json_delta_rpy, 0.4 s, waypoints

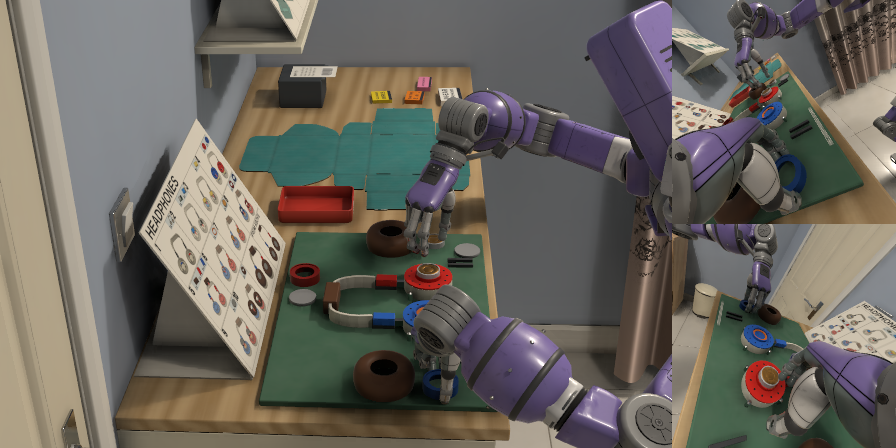R 513 -104 83, 3 4 -100, 57 82 5, 52, tips 15 13 124, 24 80 125, 6 80 126, -10 41 66. L 499 223 29, 1 -5 -100, -15 99 -5, 50, tips 15 -13 125, 23 -78 126, 6 -78 125, -10 -40 66. Base. Camera 537 1467 988, 8 -87 -48, -100 -8 -3

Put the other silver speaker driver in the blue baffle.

{"right": {"position": {"x": -2.3, "y": -56.8, "z": -3.1}, "rotation": {"roll": 0.2, "pitch": 0.2, "yaw": 11.1}, "thumb": {"thumb_x": 0.0, "thumb_y": -0.7, "thumb_z": 0.0}, "index": {"index_x": 0.0, "index_y": 0.2, "index_z": 0.0}, "middle": {"middle_x": 0.0, "middle_y": 0.1, "middle_z": 0.0}, "ring": {"ring_x": 0.0, "ring_y": 0.0, "ring_z": 0.1}}, "left": {"position": {"x": 0.2, "y": 0.2, "z": 0.4}, "grip": 0.35, "thumb": {"thumb_x": 0.8, "thumb_y": -12.5, "thumb_z": -1.5}, "index": {"index_x": 0.1, "index_y": 5.6, "index_z": -0.9}, "middle": {"middle_x": 0.0, "middle_y": 5.7, "middle_z": -1.6}, "ring": {"ring_x": 0.0, "ring_y": 0.0, "ring_z": -2.5}}, "base": {"forward": -0.1, "left": -0.2, "turn_left": 0.0}}
